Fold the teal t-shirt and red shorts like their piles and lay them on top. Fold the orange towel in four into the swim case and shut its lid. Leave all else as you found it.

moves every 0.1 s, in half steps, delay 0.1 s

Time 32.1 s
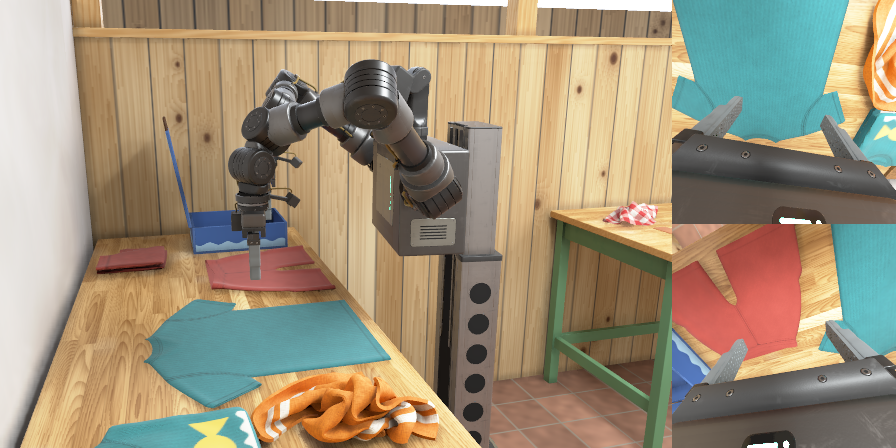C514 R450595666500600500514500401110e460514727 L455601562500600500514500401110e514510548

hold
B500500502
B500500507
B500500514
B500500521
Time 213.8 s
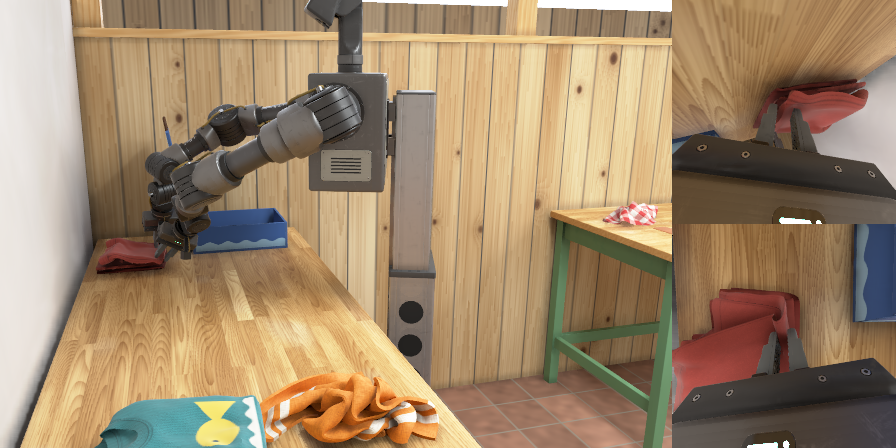C514 R355636733478589540589503545014e414540730 L364637704440568542420453462020e415565614

L503498501
R499504498 L503496501
R499496496497498499500 L508490497496502498500
R503486493 L513480494493502497500
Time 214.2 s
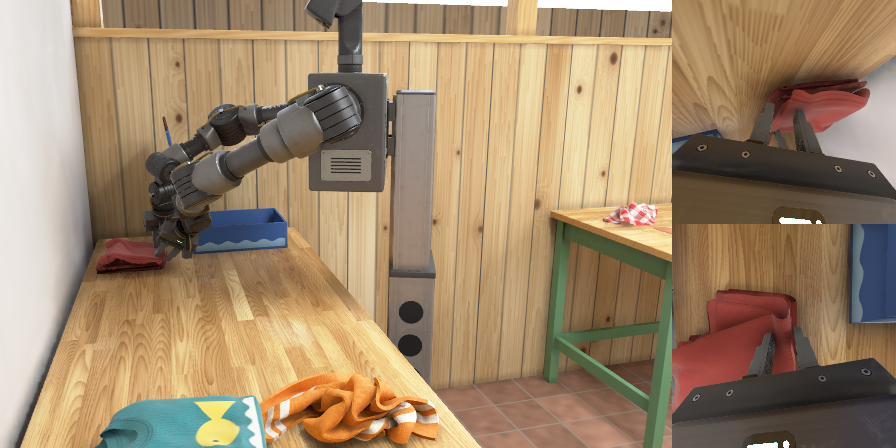C514 R356636734478589539589502545028e414539731 L366636704441569542420453463028e414565614

R505476489496498501500 L518470491492502496500
R508470487496498501500 L523468487492504496500
R509466485496496501500 L524464482491504497500
R508464483 L525462476491504497500
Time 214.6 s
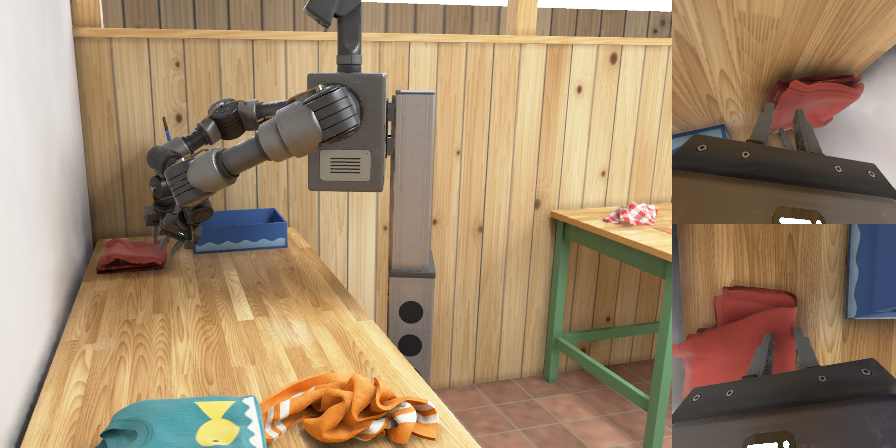C514 R357630731477590536588504547028e414534735 L370629701443573539418453468028e412562610

R510464479497498499500 L527460472492504496500e486480478
R511464473496496501500 L527460465492504496500
R512464471496496501500 L527458461491504497500
R512464468496496501500 L527460458489504495500
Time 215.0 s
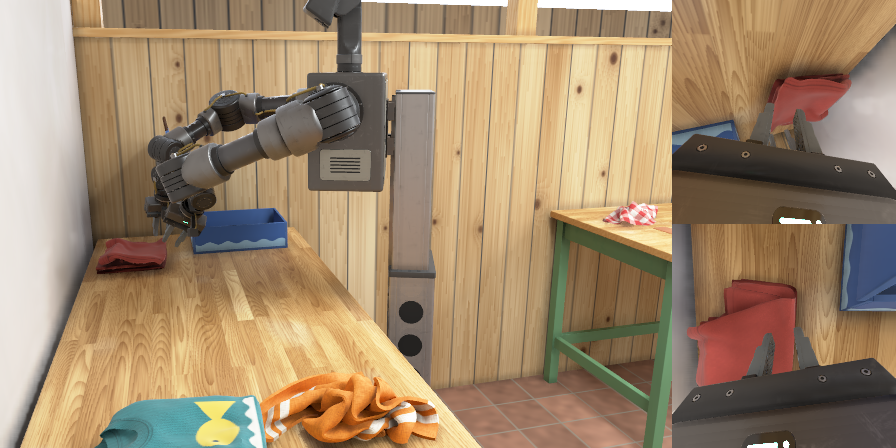C514 R360623726476591533587505549028e414528738 L376621694446576536416454473028e409558605

R515464464494498499500 L527460454489504495500
R516464463496498501500 L526462449489504495500
R517466460496496501500 L528462448489504495500e483466482
R517466457496496501500 L530462444489504495500e476444482
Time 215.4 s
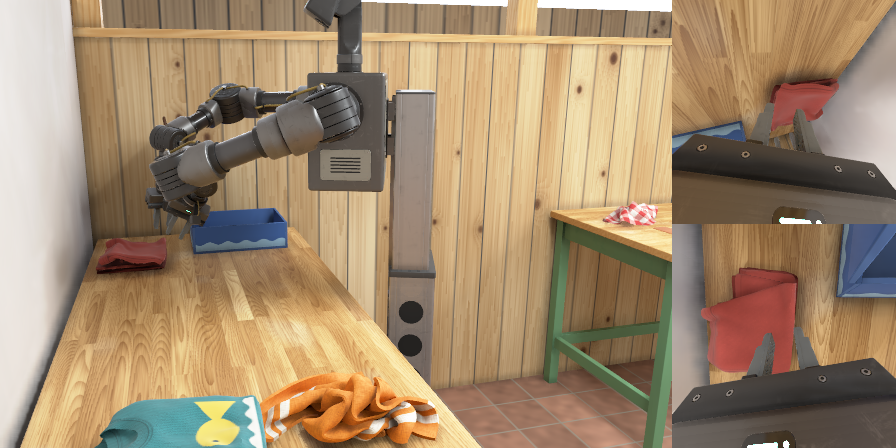C514 R362616719475592530586507550028e414524738 L381614686450580533414455478028e407556601

R519466456496496501500e497464485 L533466440489504495500e475428480
R521468455496496501500e498462482 L534470439488504493500e477422479
R521468455496496501500e498468487 L533472438488504493500e479416478
R524470456e499468484 L533474438490504492500e482412476
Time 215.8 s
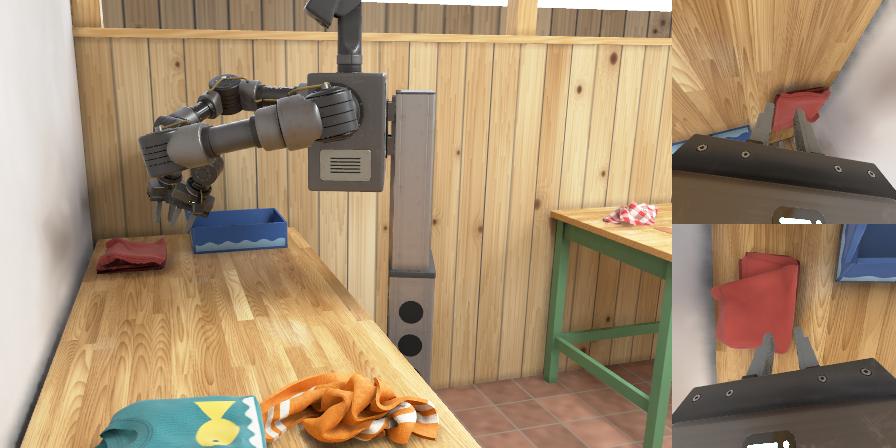C514 R367609709473593526584510553028e414516736 L388606672454584529411456485028e402539595

R526472456494496499500e500462481 L533474438490504492500e486410476
R527472458e502464484 L533474438488506493500e493410478
R530474461496496501500e502464484 L533476438489506495500e498410479
R531476460496496501500e502462482 L533478438491504494500e501412480
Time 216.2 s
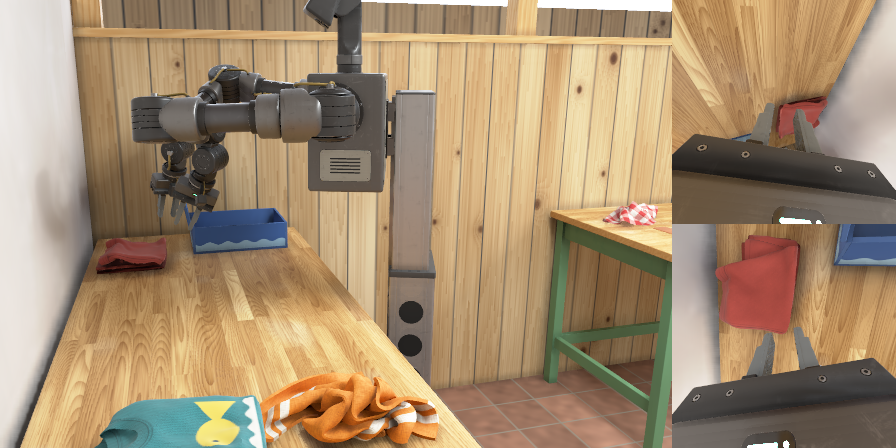C514 R373603700472593522583511555028e414508732 L395600659458587525409459491028e400521590

R532478462496496501500e502468482 L531482439490504492500e506416480
R532480465496498501500 L529486438490504492500e507432478
R532482465496498501500 L526486442490506492500
R527484465496496501500 L525486447491506494500
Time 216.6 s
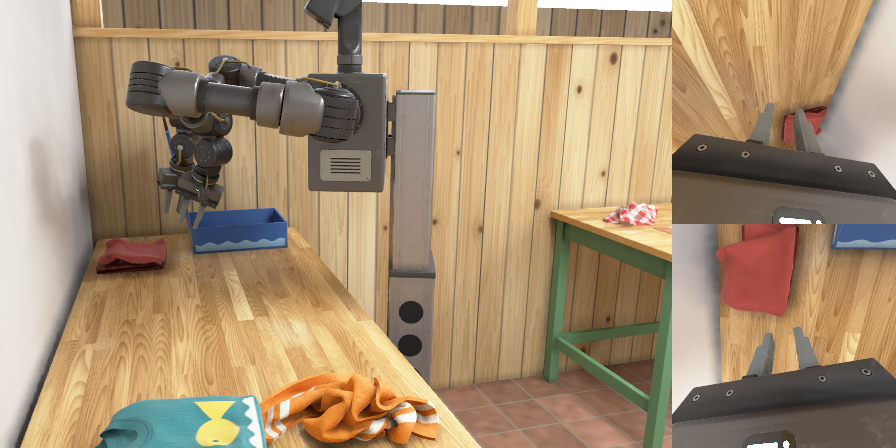C514 R379599693471594519582514556028e414503729 L401597647462590520407462497028e401507585

R526486466e502478482 L522490450491504494500
R526488471497496499500e505468478 L521492452491504494500
R526490474496496501500e505474482 L521494455492504496500e506472477
R523490477 L519494459492504496500e508462480
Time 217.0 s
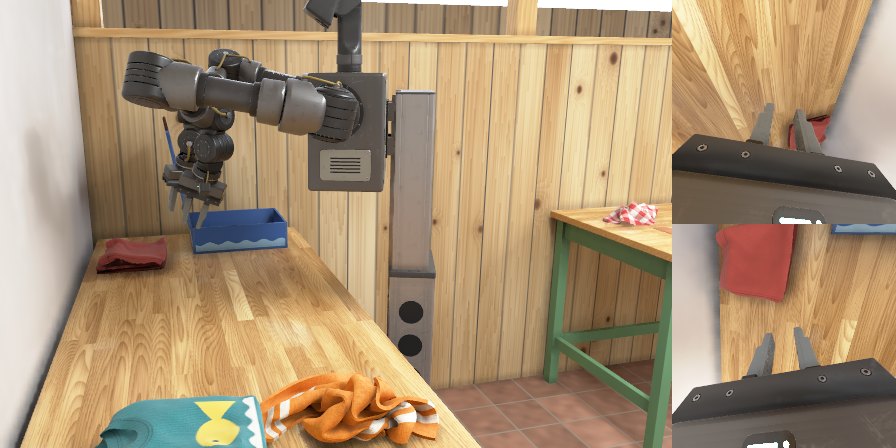C514 R384596687470594516580515558028e415499726 L405595638466593517406465501028e402504580

R521492481496498501500 L516496466494504494500e510470482
R516494485 L512496471494504494500
R510498489497498499500 L507500481495504496500
hold
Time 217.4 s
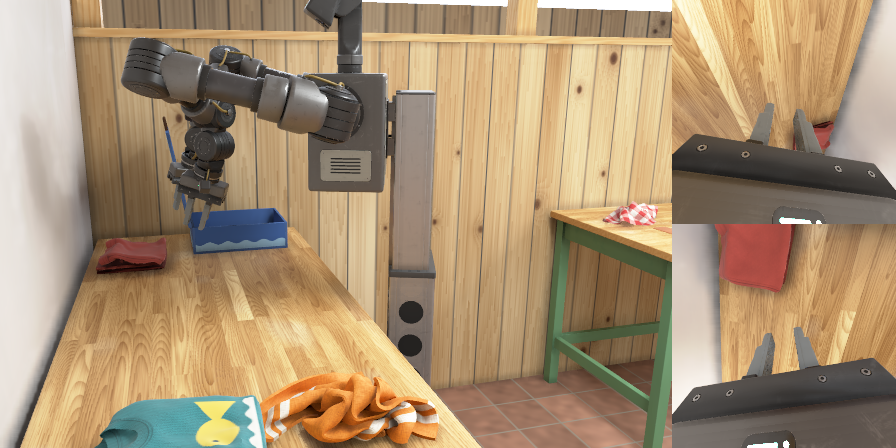C514 R388595683470594513579517559028e415497724 L408594630470594514405469506028e403498575

hold
hold
hold
hold
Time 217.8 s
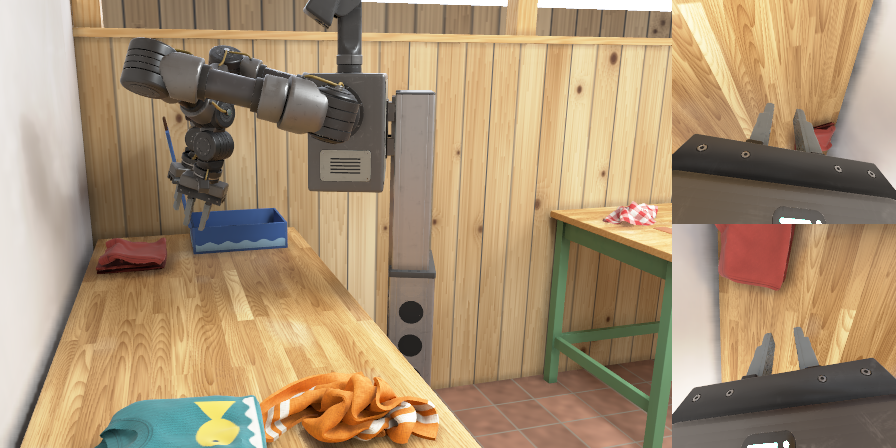C514 R388595683470595513579517559028e415497724 L408594630470594513405469506028e403498575

R491500504502494503500
R480502506503488505505
R475502509503486505500
R471504510502486503504
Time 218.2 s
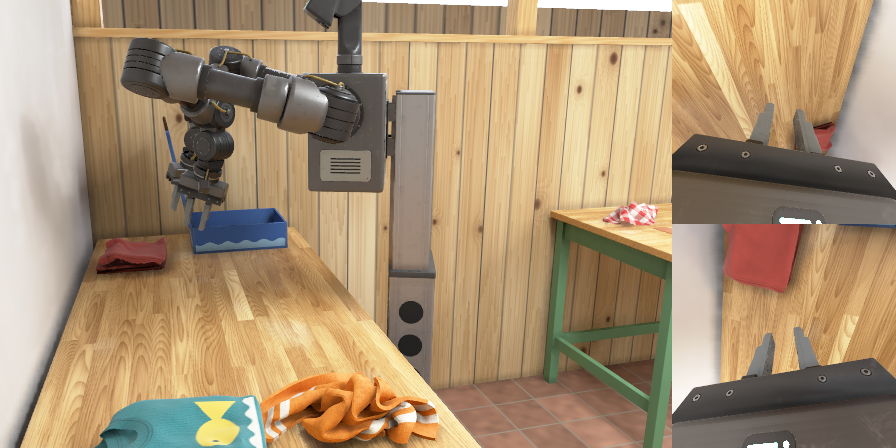C514 R385595684467593512574518564033e415497725 L408594630470594513405469506028e403498575

R467504512503484505500
R466506513503484505500
R463506513503484505500
R458508513504484507503
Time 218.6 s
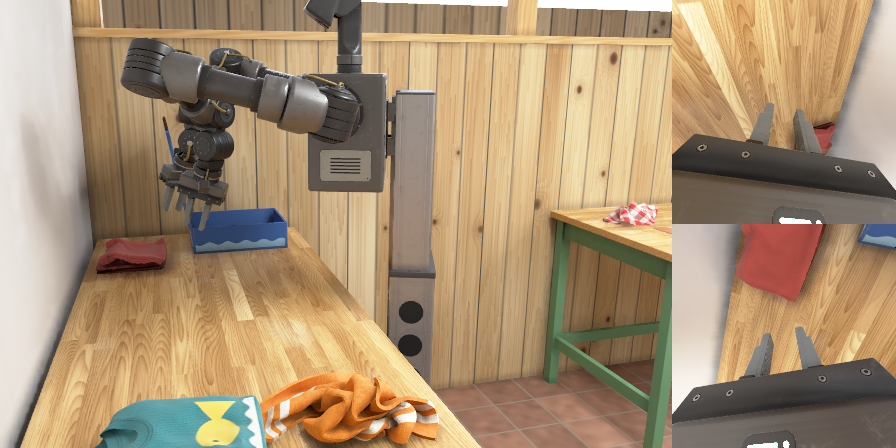C514 R378596686463592511567518572032e415498727 L408594630470594513405469506028e403498575

R457510514504484507500
R456512517504484507506
R453512516504484507500e499508510
R452512517504484507500
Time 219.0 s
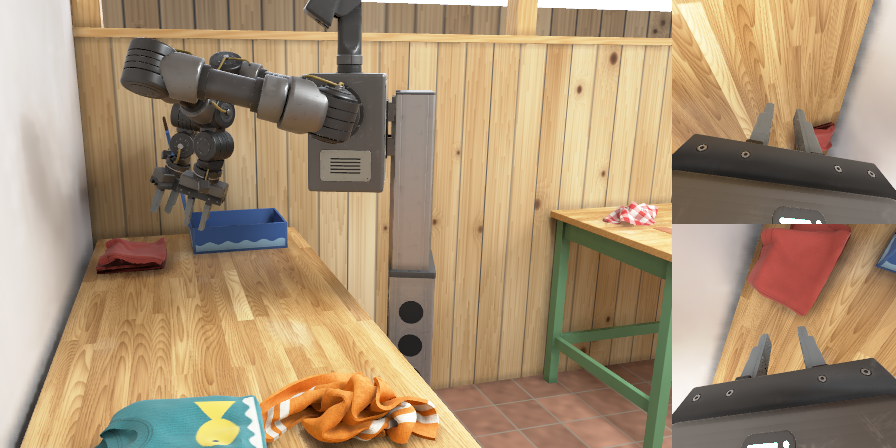C514 R369599689458590509558519580038e415501730 L408594630470594513405469506028e403498575

R452514517504484507500
R451516516504484507504
R449516517505482508500e497528514
R449516517505482508500e497534517
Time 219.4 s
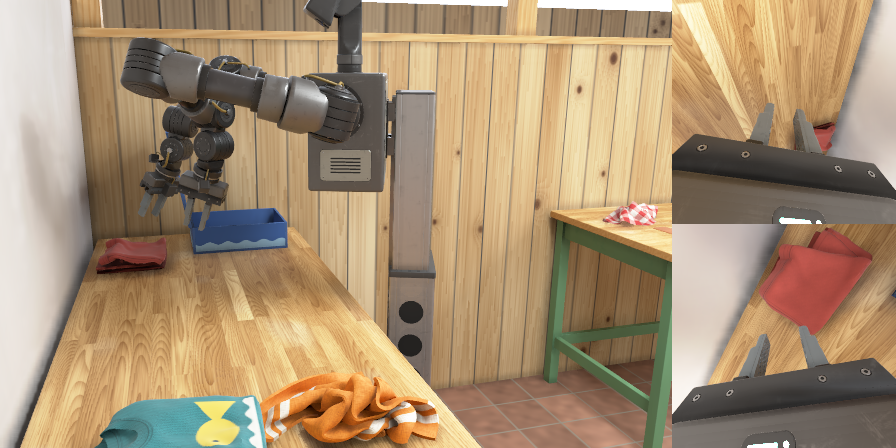C514 R357602693452588507545518587042e415505732 L408594630470594513405469506028e403498575

R450518519505484508500e497532514
R452516517507484507504e496528505
R452518517507484507500e497536509
R452518515507484507500e498540511
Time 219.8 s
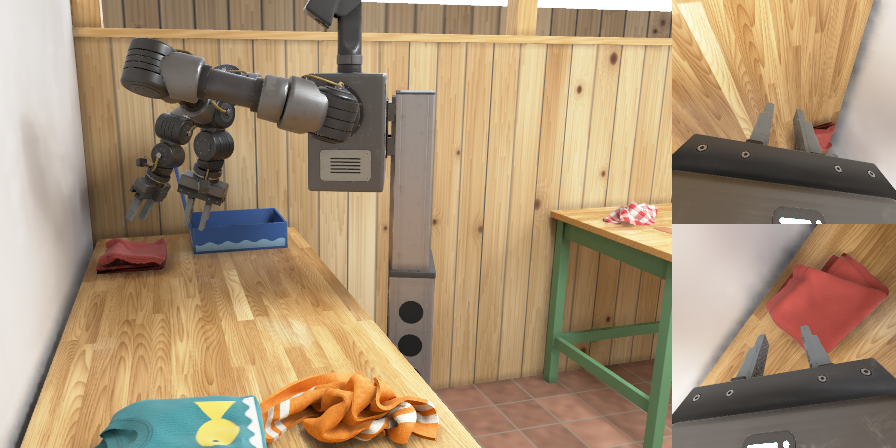C514 R347606697447585505534515593046e414512734 L408594630470594513405469506028e403498575

R453522516505484508500
R454520518505484508504
R456520517507486507500e497532499
R458520513508486509500e497536499
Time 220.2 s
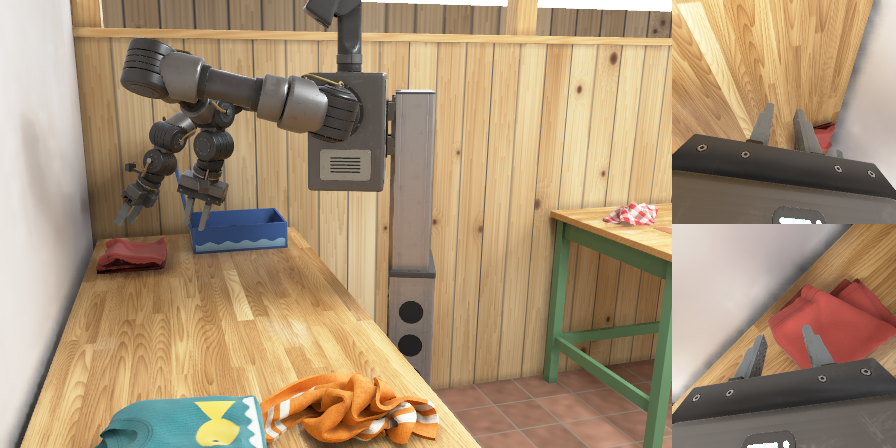C514 R337610700443582503522512597050e414519735 L408594630470594513405469506028e403498575

R462522511508486509500e500538500
R466526513507486507504e501538502
R469526511507486507500e501536497
R475528509507486507500e503534501
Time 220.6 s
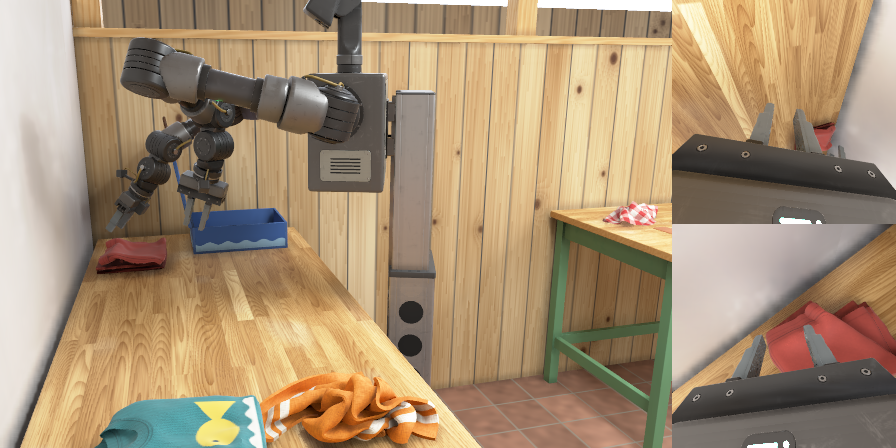C514 R330615702439579502513508599054e414525735 L408594630470594513405469506028e403498575

R484530505507486507500e503532501
R489528505507488507500e504530502
R492526503507488507500e504534507
R495524503507490507505
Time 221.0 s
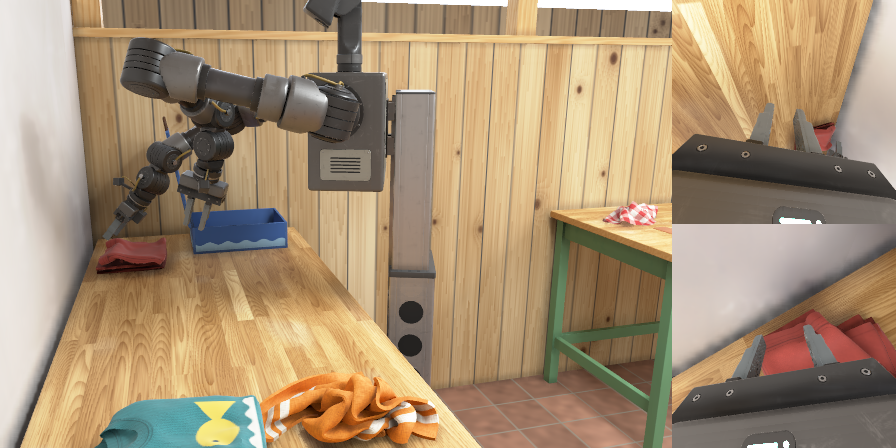C514 R327621704435576500502502600054e414534735 L408594630470594513405469506028e403498575

hold
R500504500502498503500
R502500499501498502497
R502500499
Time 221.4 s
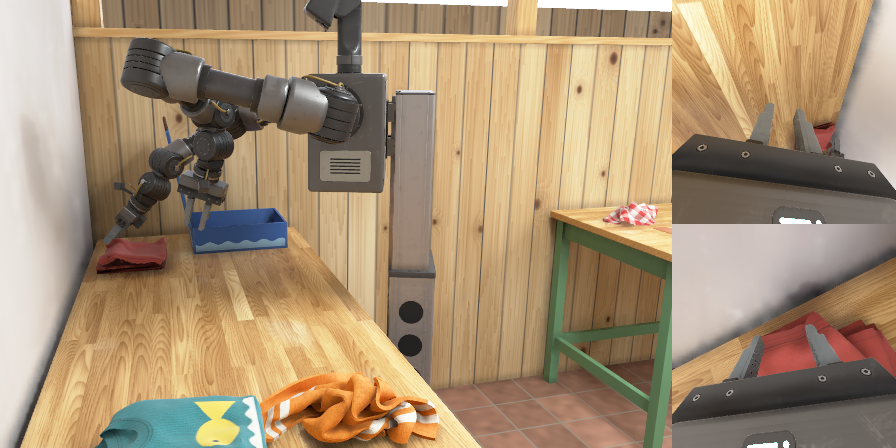C514 R326623704433574500499500600059e415536735 L408594630470594513405469506028e403498575

hold
hold
hold
R500506500
R500512500
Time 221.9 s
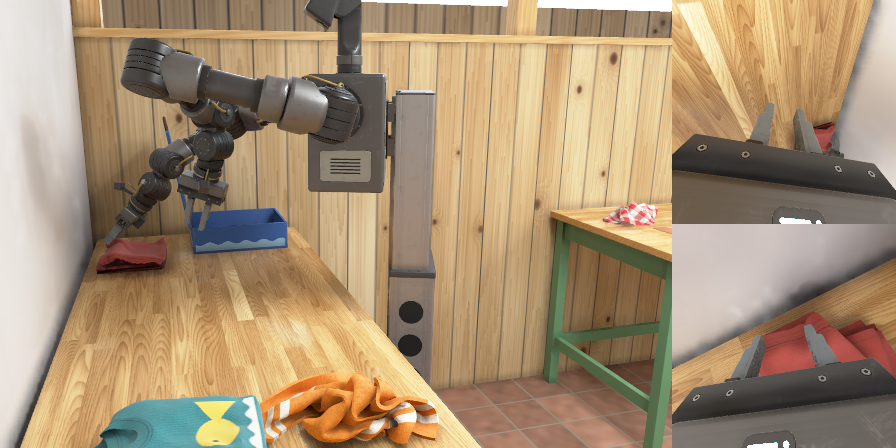C514 R326623704433574500499500600056e415536735 L408594630470594513405469506028e403498575

R503518501
R503518501
R504520502
R504522502
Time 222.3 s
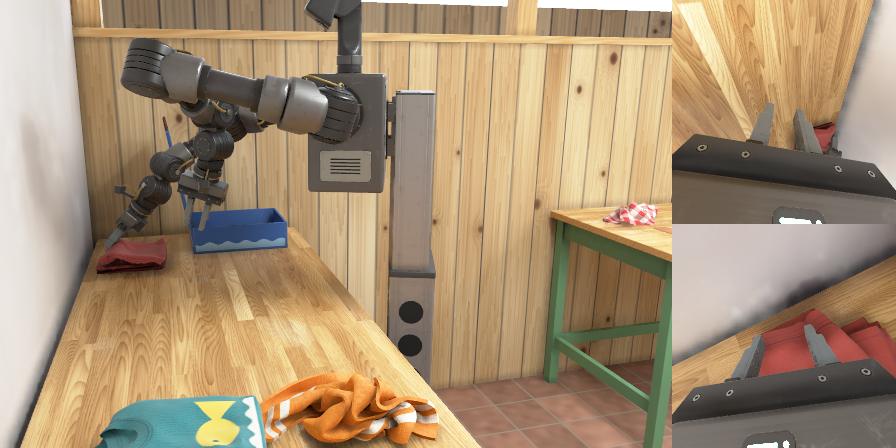C514 R327626704433574500499500600056e415538735 L408594630470594513405469506028e403498575

R506524501
R507524500
R508524502
R511524502
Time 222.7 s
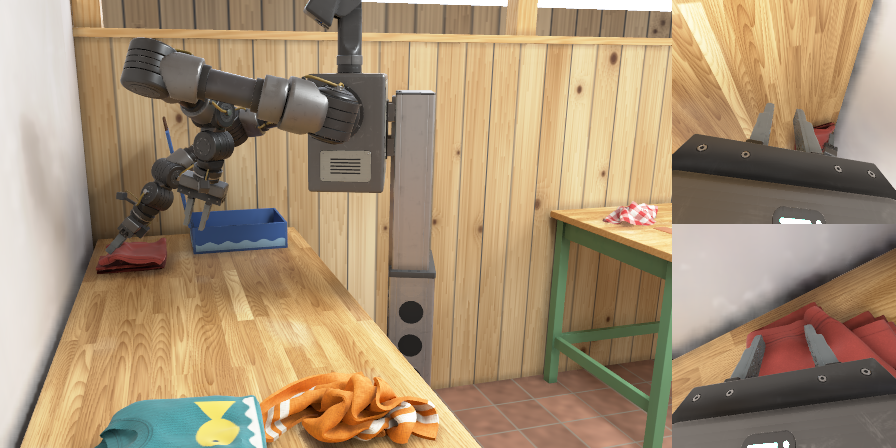C514 R328632704433574500499500600056e416543734 L408594630470594513405469506028e403498575

R514518503e508518512
R514514503e508520516
R514512503
R510510501
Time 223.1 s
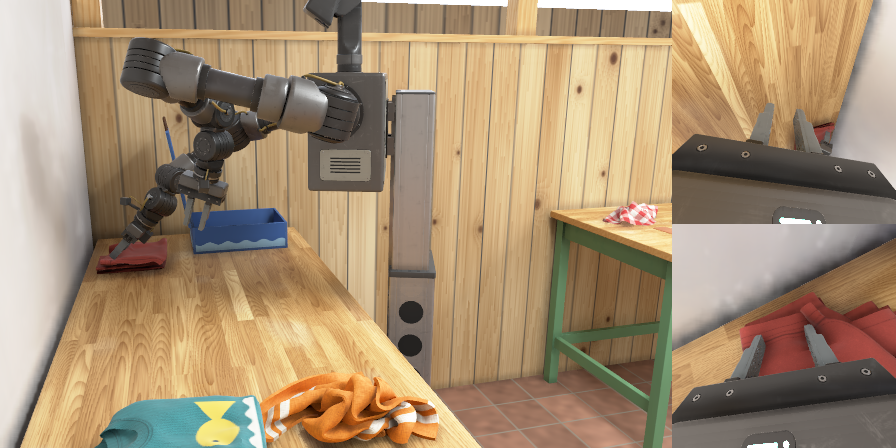C514 R330635705433574500499500600056e417545736 L408594630470594513405469506028e403498575

R507508500
hold
hold
R500500500499500496500
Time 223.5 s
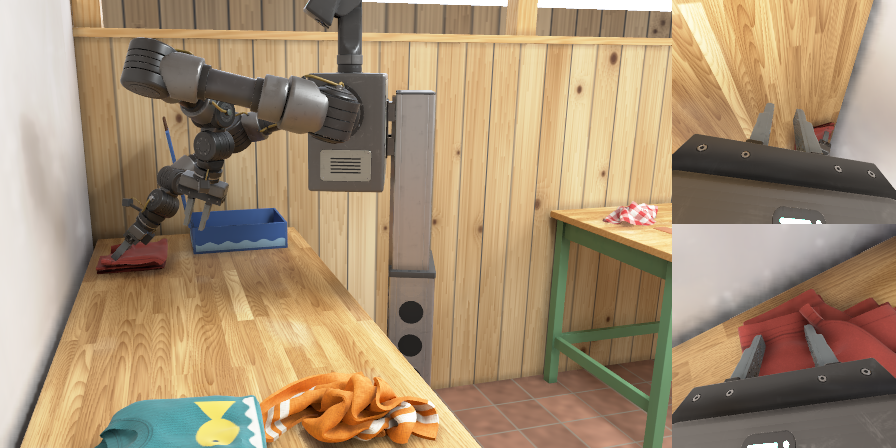C514 R331636705432573500499499600056e417546737 L408594630470594513405469506028e403498575

R497490499498500494500
R496480498498500494500
R496470498499502496500
R501462497499502496500
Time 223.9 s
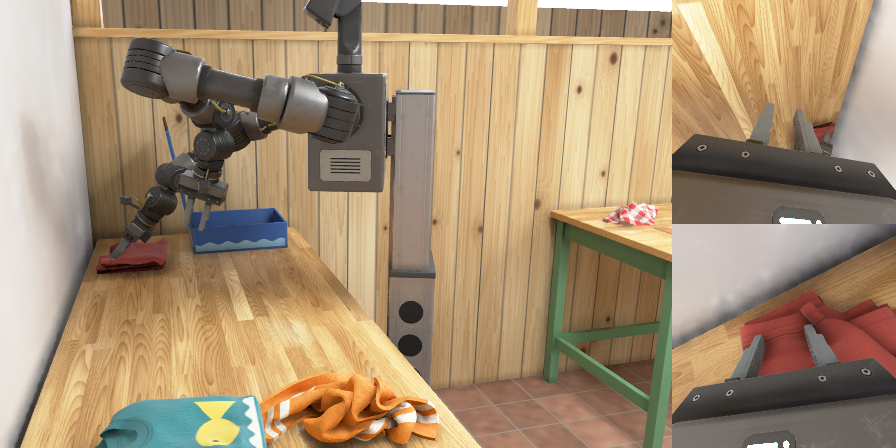C514 R330633704434576499499500600056e416543737 L408594630470594513405469506028e403498575

R504460499499500496500
R506458501499500496500
R509458499501500494500
R511456498501500494500
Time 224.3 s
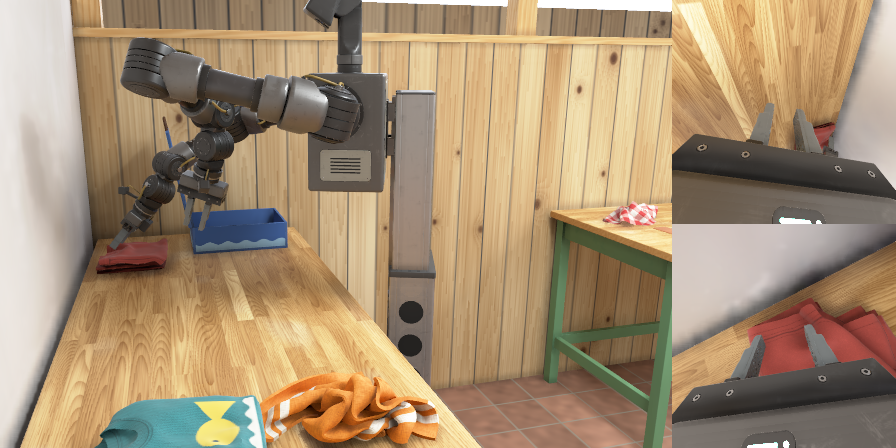C514 R331625704437578500500500600056e416536739 L408594630470594513405469506028e403498575

R511456498501500494500
R513456498499500496500
R516458499499500496500
R519462500499500496500
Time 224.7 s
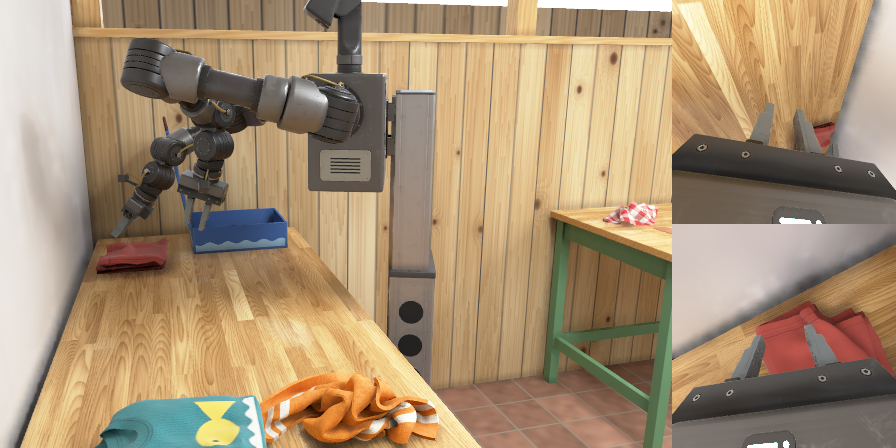C514 R333617704439579500500500600056e416531742 L408594630470594513405469506028e403498575

R519464500499500496500
R519470500501500494500
R518472498501500494500
R516476499499500496500
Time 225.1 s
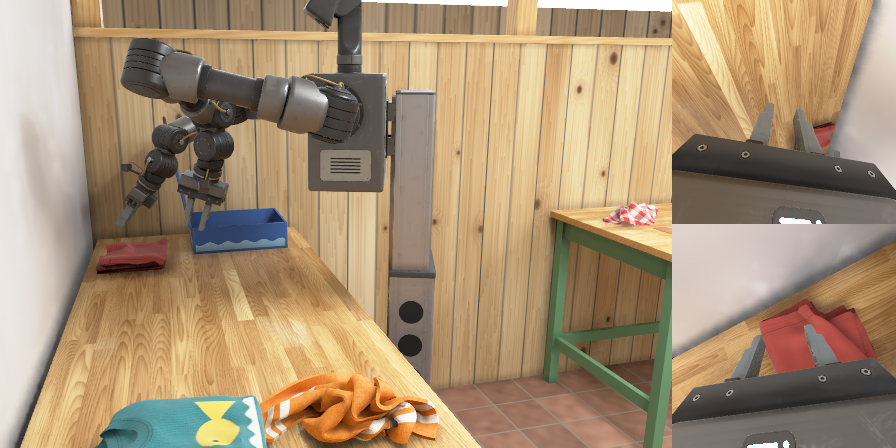C514 R337609704442581500499500600056e416525745 L408594630470594513405469506028e403498575

R512480500499500496500
R507490500
hold
hold
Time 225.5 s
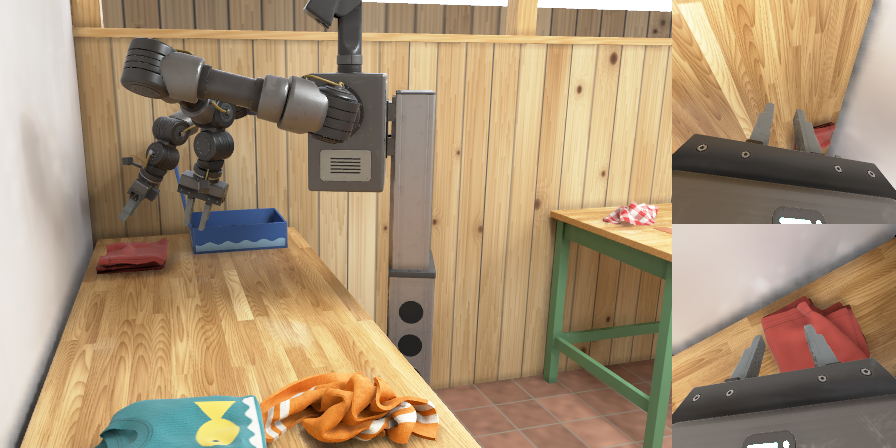C514 R340605704444583500500500600056e416521746 L408594630470594513405469506028e403498575

R500500500
hold
R505498497498504497500 L501500497497504499500
R513494491493510493500 L499500491496510498500
R521490481491514489500e496484486 L496500483493514497505
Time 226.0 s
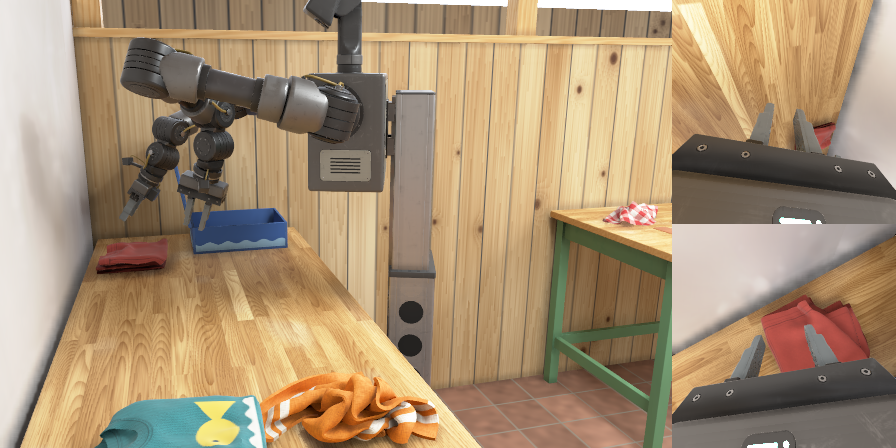C514 R341605703445584500502501600056e416521745 L408594630471595513405469509028e404499574

R527488475492516488500e495486482 L495502477492516496500
R531486470491518487503e494490480 L492502474492518496504
R535488470490518485500e496490483 L491500472492520496500
R537488469490518485500 L489500472492520496500
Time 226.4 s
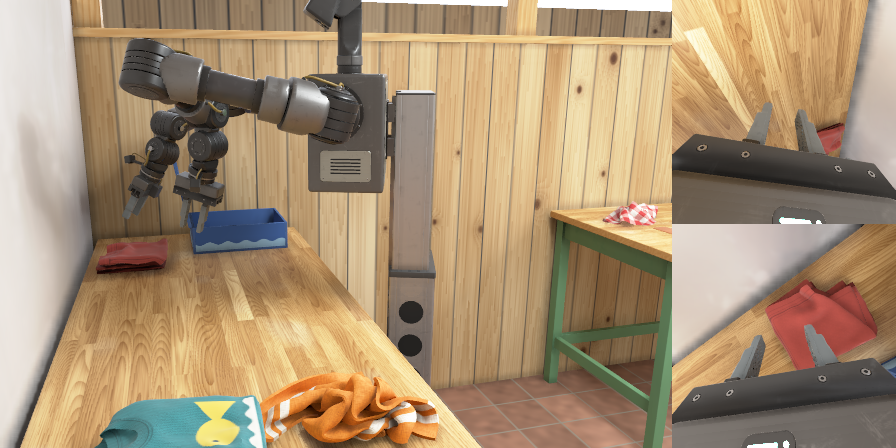C514 R346603698453588500514507599059e415518742 L406595625475596511406473522033e405499567

R543492467491520487495 L492502469491520494500
R545492463491520487500 L491502468492520496504
R546492460491520487500 L490500466492520496500
R547494459492522484500 L490502466494520494505
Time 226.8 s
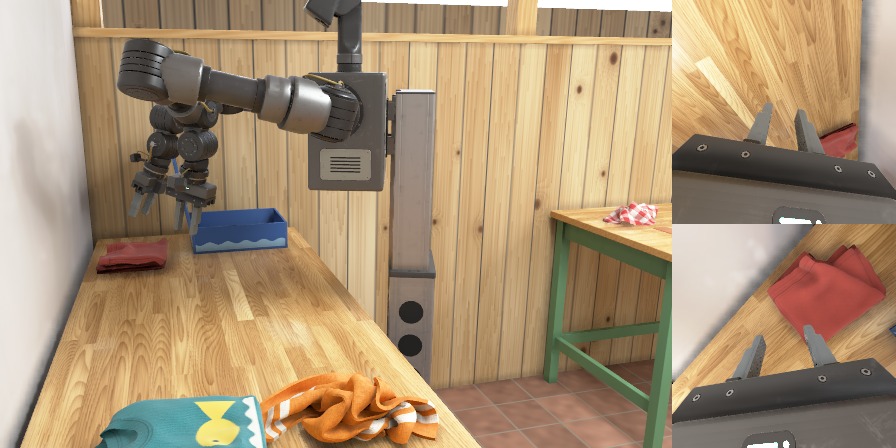C514 R355601691462592500529512595054e414517738 L404595619480598509410478537036e406500559

R549498458492522484500 L489502464494520494500
R549500458493522486500 L489504464493522493500
R550504460495522484500e495488467 L489504464491522494500
R549508461495522484503e496478464 L489502464494520494505
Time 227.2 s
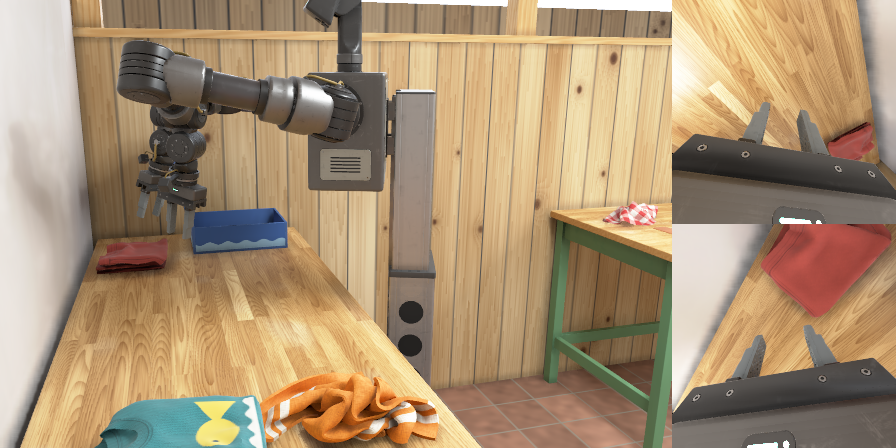C514 R365600682471596500545514588054e413517732 L402596612486599507416484552039e409501552

R549510461495522484500e495484460 L490500463494520494500
R547512462495522484497e496494464 L489500464494522494500
R544516464497520485500e497498466 L491502468494522494500
R541516468497520485500e497500466 L490502471496520493503
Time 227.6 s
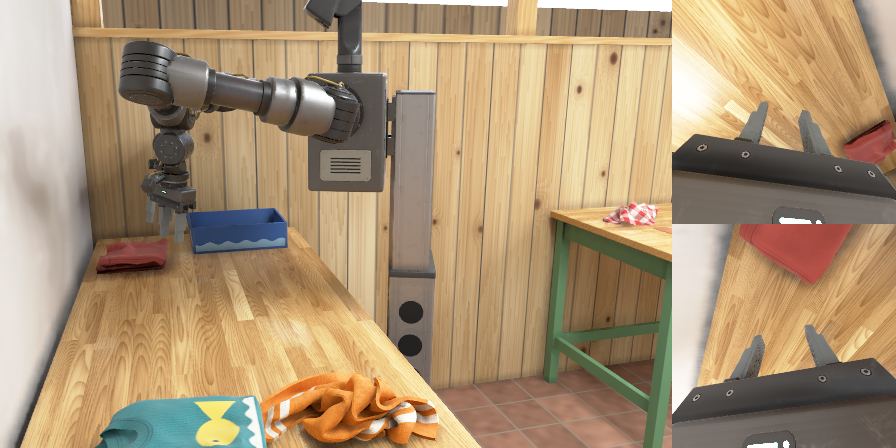C514 R375603674482598500560511579056e412515724 L400596604491599504424490565044e411501546

R540516469497522485500e498496468 L491502472496520493500
R537516473497522485500e499498472 L490502473496520493500
R532518476498520487500e498508479 L492504474496518493500
R526516478498518487500e498510479 L493502478497518495503
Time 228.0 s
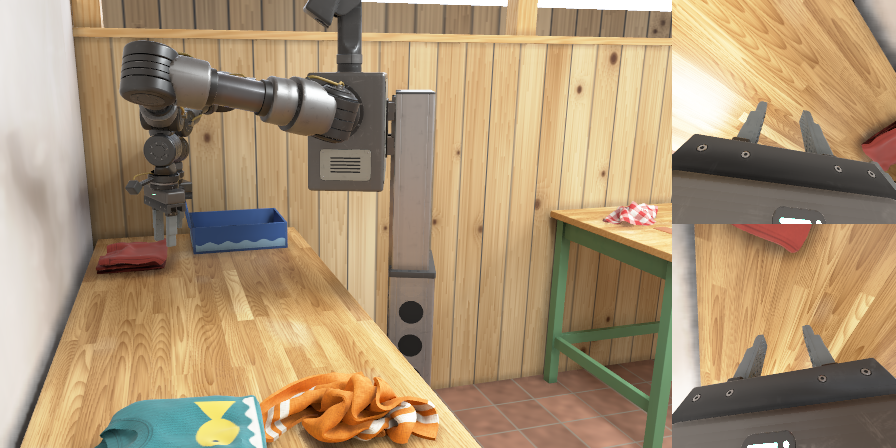C514 R382606669491600500571506570051e412514720 L398597599496600502433495574047e413501544

R524516482500518488500e500502474 L493500483497518495500
R517510486499514491500e501494483 L494498487497514495500
R510504493499508496500
L501500497
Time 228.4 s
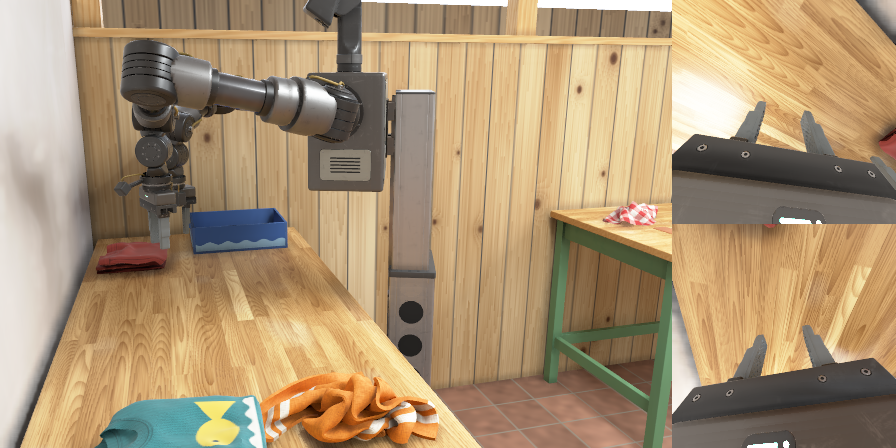C514 R387609665499600500580500560051e412515715 L396597595500600500443500582050e413501542

hold
hold
hold
B498500506
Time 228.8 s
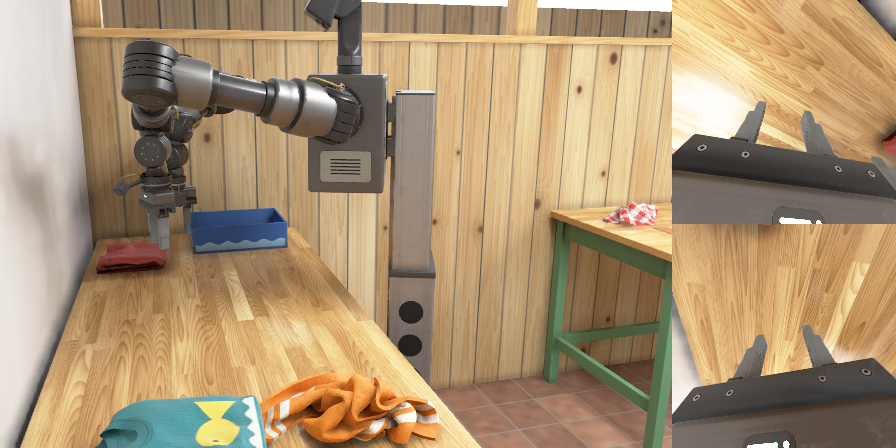C514 R388609664500600500580500560051e412515715 L396597595500600500443500582050e413501542

B496500516
B493500528
R502498496 B489500539
R501498494 L504500495 B486499549
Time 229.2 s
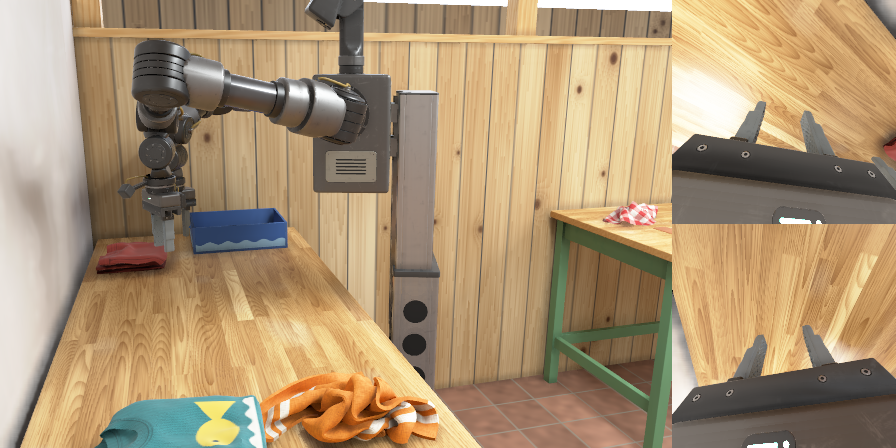C514 R389609654500600500575500566051e410515706 L404597586500600500437500577050e425501535

B485499557
R503498498 B483499564
B481499569
L503498501 B480499574
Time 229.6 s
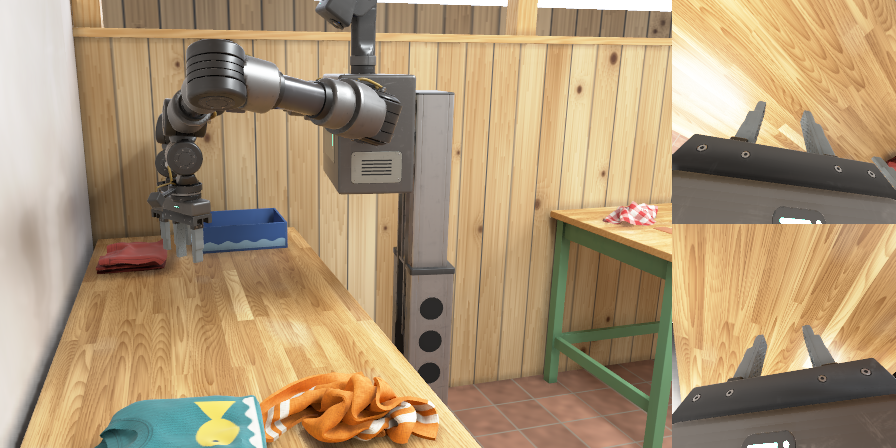C514 R397609633500600500563500577051e409515690 L422597567500600500425500566050e447501523

R502498499 B479498576
B479498577
B479498577
B480499572
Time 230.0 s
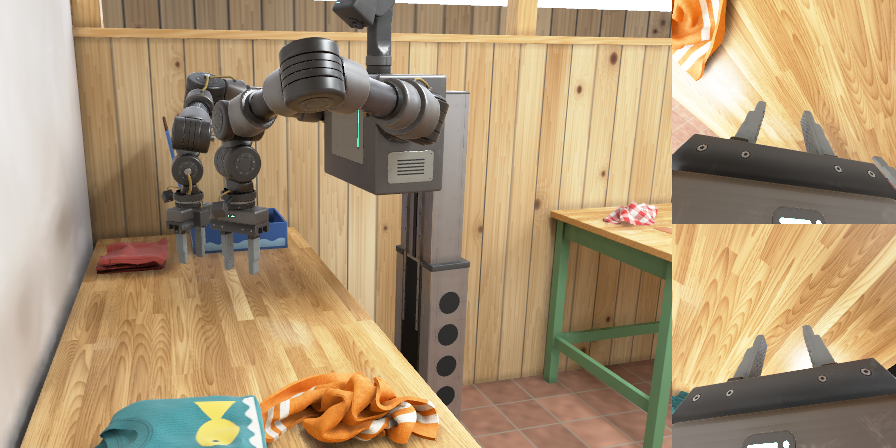C514 R414609605500600500543500590051e412515664 L454597547500600500412500547050e488501510

B481499568
B482499564
R499500503 B484499557
B487499547
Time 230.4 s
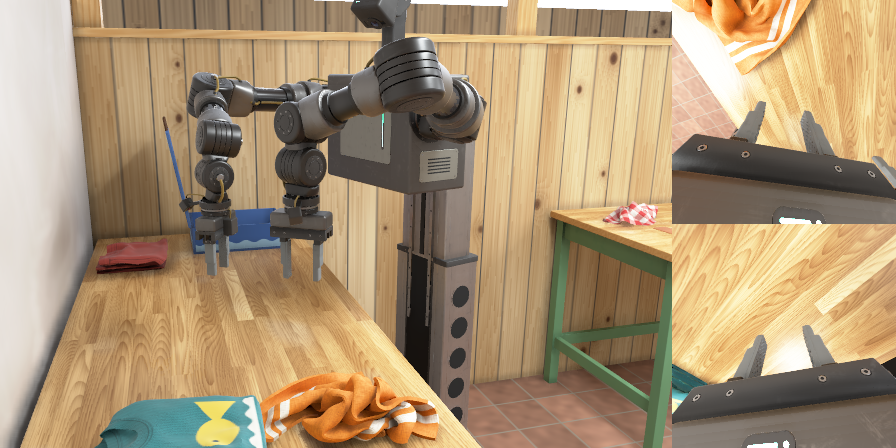C514 R435609583500600500522500598051e422515637 L488597536500600500403500526050e534501507

R498500501 L498500501 B490499538
L494500502 B492500528
R495500503 L494500502500500500500 B496500515
R495500503 L494500502 B499500507
